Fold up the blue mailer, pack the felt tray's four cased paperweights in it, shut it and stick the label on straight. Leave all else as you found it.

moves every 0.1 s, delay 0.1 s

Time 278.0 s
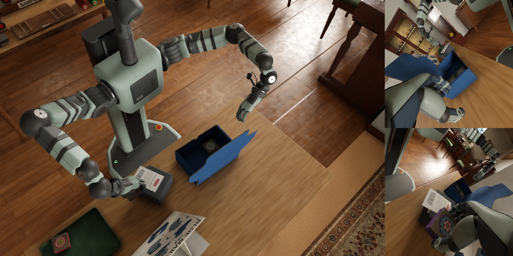C558 R450775359501600494576503565053t512506604i518571605m503571605r490571602e380701385 L562775446494600494568509572044t513490604i518432605m504433605r489432602e552725521

R539499535501501499500
R540500535501501499500
R541501535500501499500e525499493
R541501533500501499500
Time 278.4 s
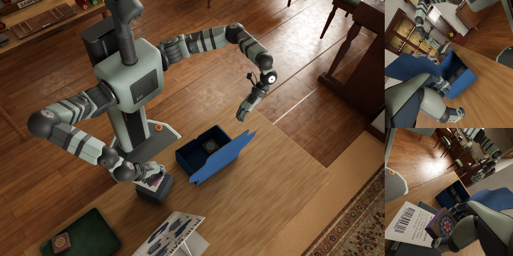C558 R468776374502600495577502564053t512506604i518571605m503571605r490571602e387700383 L562775446494600494568509572044t513490604i518432605m504433605r489432602e552725521

R541501531500501499500
R543501529500501500500
R545501525500502500500
R547502522
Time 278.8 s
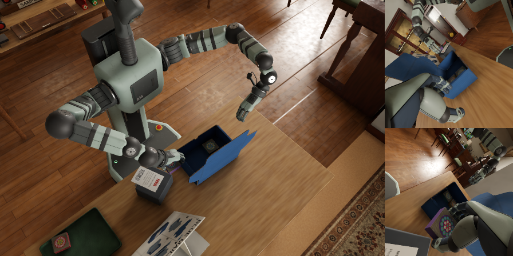C558 R487776387501600494578503563053t512506604i518571605m503571605r490571602e402698382 L562775446494600494568509572044t513490604i518432605m504433605r489432602e552725521

R547502521500501499500
R546504520
R539508516499501499500
R532513511499501498500t501522498i499488499
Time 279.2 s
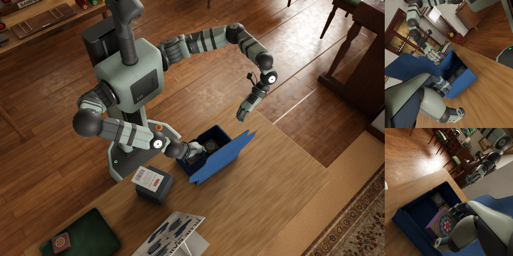C558 R507778395501600494579503561053t512506604i518571605m503571605r490571602e422699384 L562775446494600494568509572044t513490604i518432605m504433605r489432602e552725521

R525522503498501497500
R519530498498500497500e525522496
R511531497498500498500
R503528498
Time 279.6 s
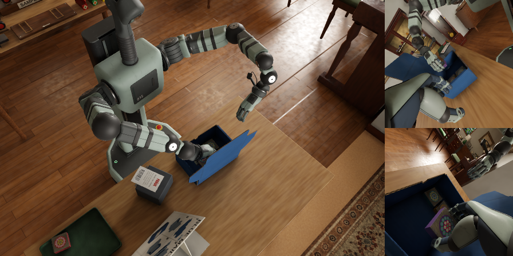C558 R518789397504600492579502561053t513506604i518571605m503571605r489571602e435705384 L562775446494600494568509572044t513490604i518432605m504433605r489432602e552725521

R499523500
R498519501
R498516500
R498514499
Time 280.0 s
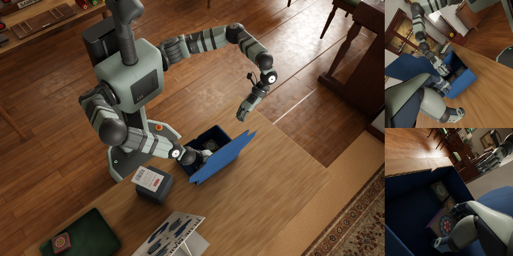C558 R519799396504600491579502561053t513506605i518571605m503571605r489571602e439711383 L562775446494600494568509572044t513490604i518432605m504433605r489432602e552725521

R498512500
R499509500
R498507500
R498504500
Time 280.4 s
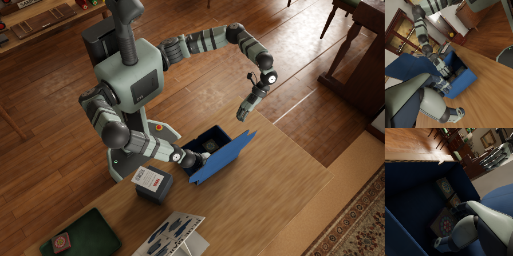C558 R519805396504600491580502561053t513506605i518571605m503571605r489571602e440714382 L562775446494600494568509572044t513490604i518432605m504433605r489432602e552725521

R499502500
hold
hold
R499500500t501516499i500491500m500495500r500497500
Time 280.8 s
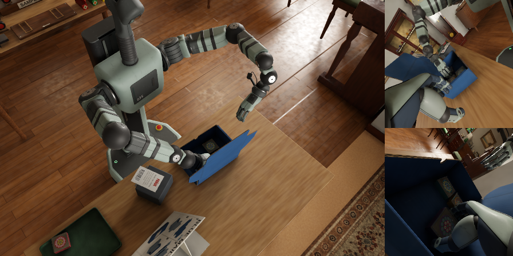C558 R519806396504600491580502561053t513506605i518571605m503571605r489571602e441715382 L562775446494600494568509572044t513490604i518432605m504433605r489432602e552725521

Rt500506500i500497500m500498500r500499500
Rt500499500i500501500m500501500r500501500
hold
Ri500501500m500501500r500501500
Rt499500500i500502500m500501500r500502500
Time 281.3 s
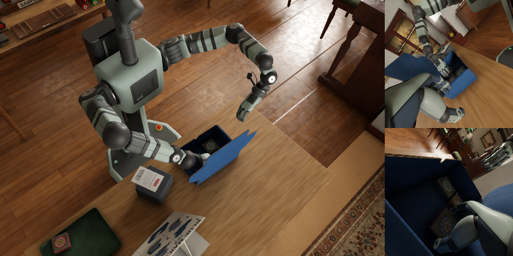C558 R519806396505600491580502561056t513503604i518572605m503572605r489572602e441715382 L562775446494600494568509572044t513490604i518432605m504433605r489432602e552725521

Rt500498500i500504500m500503500r500504500
Rt500494500i500509500m500507500r500507500
Rt500492500i500512500m500509500r500509500
Rt500495500i500511499
Rt500499500i500504500
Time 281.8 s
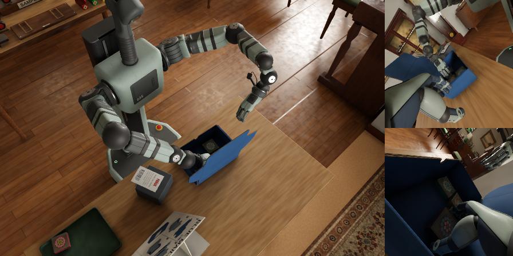C558 R519806396505600491580502561070t513498605i518581605m503579605r489579602e441715382 L562775446494600494568509572044t513490604i518432605m504433605r489432602e552725521

Ri500498500
hold
hold
R498496501
R497480502
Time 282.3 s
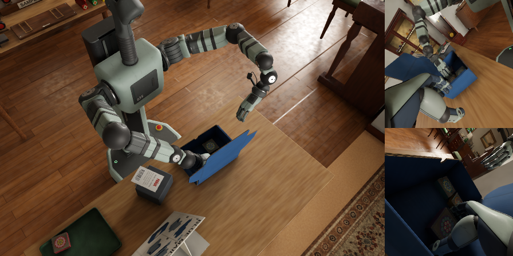C558 R519806396504599491580502561073t513497605i518582605m503582605r489582602e441715382 L562775446494600494568509572044t513490604i518432605m504433605r489432602e552725521

R496463502e486481503
R491454502500500499500
R485455501
R479465498501501499500
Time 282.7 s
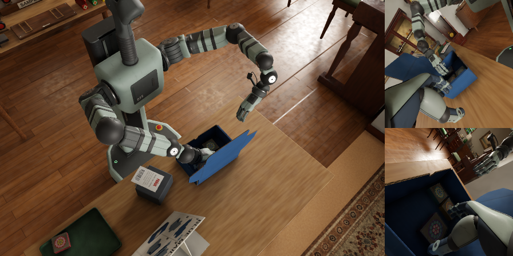C558 R517793397505599491580501561073t513497605i518582605m503582605r489582602e435707383 L562775446494600494568509572044t513490604i518432605m504433605r489432602e552725521

R473477494502501500500
R464485488502501501500
R456490484502501502500
R453493483502502501500
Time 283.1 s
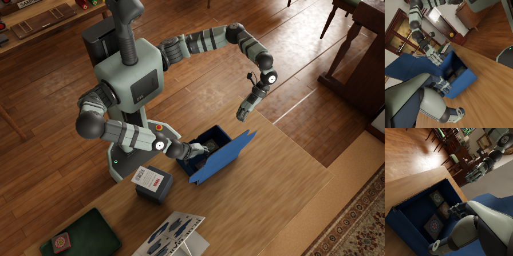C558 R506781394505600493580500559073t513497605i518582605m503582605r489583602e421700383 L562775446494600494568509572044t513490604i518432605m504433605r489432602e552725521

R454495482502502501500e457503493
R456497480
R458498477501501501500
R460498475500502501500
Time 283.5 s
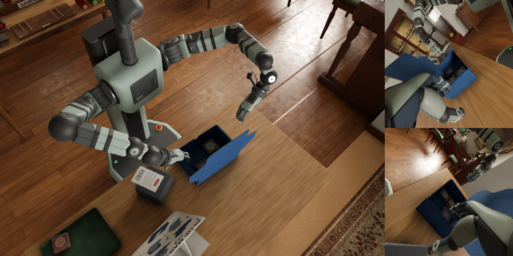C558 R486779386504600495582500557073t513497605i518582605m503582605r489583602e401700380 L562775446494600494568509572044t513490604i518432605m504433605r489432602e552725521

R460498473
R460498471500502500500
R461498469
R460498467500502501500
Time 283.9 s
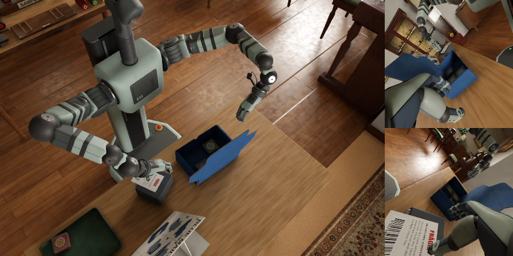C558 R469779375504600495583499555073t513497605i518582605m503582605r489583602e385703382 L562775446494600494568509572044t513490604i518432605m504433605r489432602e552725521

R460498468500502501500
R460498468499502501500e482506505
R460499468499502501500
R464499473e486513499
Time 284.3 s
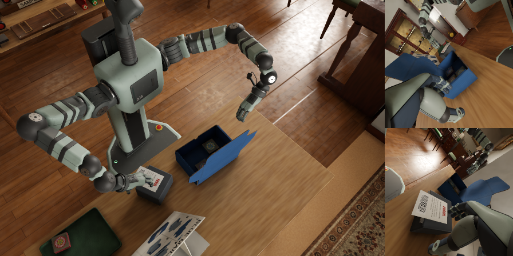C558 R451778360503600495585500553073t513497605i518582605m503582605r489583602e375706385 L562775446494600494568509572044t513490604i518432605m504433605r489432602e552725521

R468499478500501500500e484526493
R468500480500502500500e487528492
R462502477500503501500e491522494
R456503474e496514496
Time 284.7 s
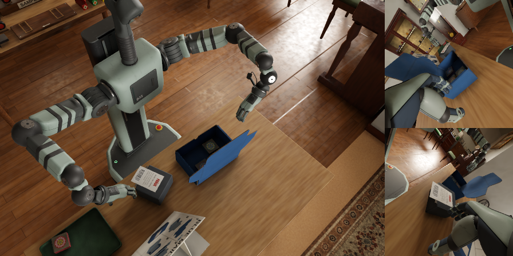C558 R436778349504600496586499551073t513497605i518582605m503582605r489583602e367715383 L562775446494600494568509572044t513490604i518432605m504433605r489432602e552725521

R454504474499502501500
R454505474499503501500
R454506474500503501500
R456508475500502501500
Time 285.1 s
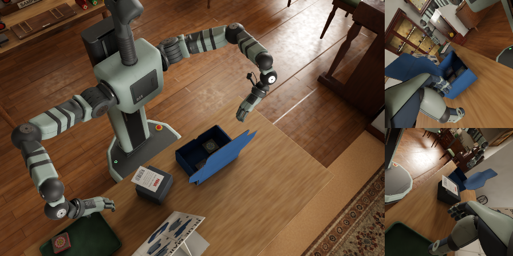C558 R417780338504600495588499547073t513497605i518582605m503582605r489583602e366718383 L562775446494600494568509572044t513490604i518432605m504433605r489432602e552725521

R459509477499502501500
R461510479499502501500
R465509481500502500500
R469510482500502500500
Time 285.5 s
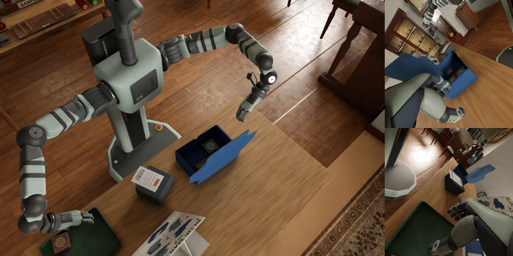C558 R398785327503600495590500544073t513497605i518582605m503582605r489583602e373717380 L562775446494600494568509572044t513490604i518432605m504433605r489432602e552725521

R473512484499502501500e505513492
R476514487
R480516489499501501500e499518494
R483518491
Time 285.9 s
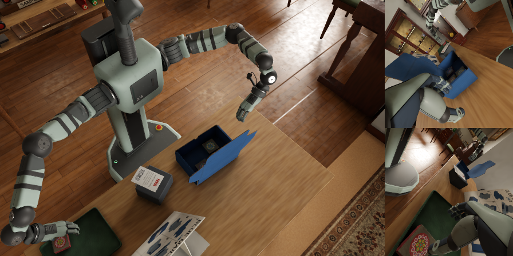C558 R386790320502600495591500542073t513497605i518582605m503582605r489583602e376722375 L562775446494600494568509572044t513490604i518432605m504433605r489432602e552725521

R486517493499501501500
R490513495
R495507498
hold
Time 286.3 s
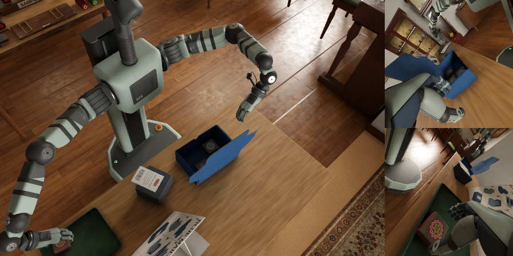C558 R380797316501600495591501542073t513497605i518582605m503582605r489583602e376730373 L562775446494600494568509572044t513490604i518432605m504433605r489432602e552725521

hold
hold
hold
R501505501
R502511501
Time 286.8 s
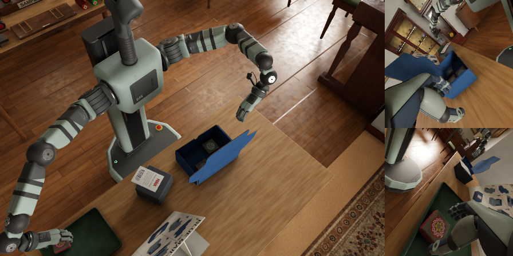C558 R379798316501600494591502541073t513497605i518582605m503582605r489583602e375731373 L562775446494600494568509572044t513490604i518432605m504433605r489432602e552725521

R501513501
R500511501
R500509501
R500506502
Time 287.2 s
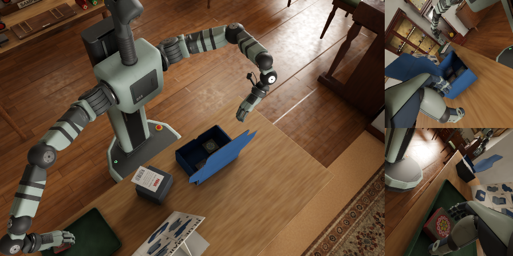C558 R380803315501600494591502541073t513497605i518582605m503582605r489583602e375734373 L562775446494600494568509572044t513490604i518432605m504433605r489432602e552725521

R500503502
hold
hold
Rt500501500i500497500m500498500r500499500
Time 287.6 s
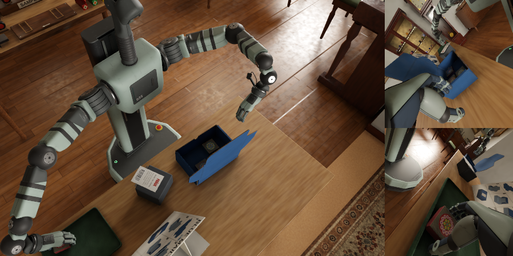C558 R380805315501600494591501541073t513497605i518582605m503582605r489583602e375736373 L562775446494600494568509572044t513490604i518432605m504433605r489432602e552725521

Rt500505500i500494500m500495500r500495500
Ri500494500
Rt500504500i500494500m500495500r500495500
Rt500504500i500494500m500495500r500495500
Rt500504500i500494500m500495500r500495500
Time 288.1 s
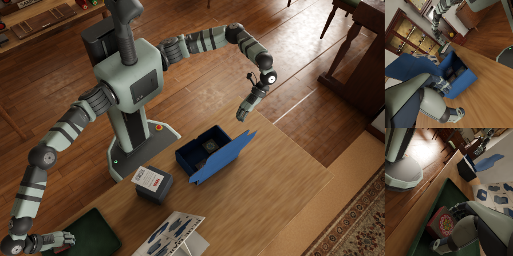C558 R380805315501600494591501541061t513502605i518574605m503577605r489577602e375736373 L562775446494600494568509572044t513490604i518432605m504433605r489432602e552725521

Rt500504500i500499500m500495500r500495500
Rt500499500m500495500r500495500
Rm500495500r500495500
Rt500504500i500497500m500499500r501500500
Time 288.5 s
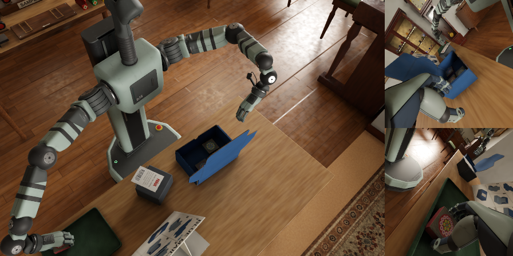C558 R380805315501600494591501541057t513503605i518573605m503572605r489572602e375736373 L562775446494600494568509572044t513490604i518432605m504433605r489432602e552725521

Rt500513500i500493500m500499500r500499500
Rt501521499i500489500m500497500r500499500
Rt501522498i500488499m501495499r500497500
Ri500487499m501493499
hold
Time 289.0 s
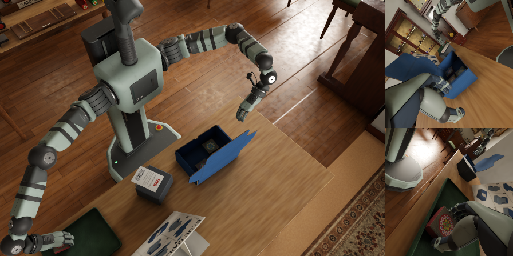C558 R380805315501600494591501541053t513506605i518571605m503572605r489572602e375736373 L562775446494600494568509572044t513490604i518432605m504433605r489432602e552725521

R500496502
R499493502
R500488501
R500485502
R501481502
